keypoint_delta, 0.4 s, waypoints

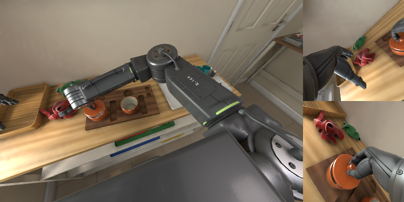R -302 443 275, 0 100 0, -58 0 82, 13, tips 12 24 104, 19 49 106, 4 51 105, -9 36 47, -18 35 43. L -475 299 157, 0 100 0, 34 0 -94, 81, tips 13 10 103, 18 -89 104, 3 -90 105, -11 -90 102, -24 -88 86. Base. Head -20 55. Camera 1409, 0 82 57, 100 0 0

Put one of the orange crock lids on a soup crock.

R503507496486501512501500490t502524491i498486494m501488494r500499500l501499500 L500500500500500500500500500 E501500
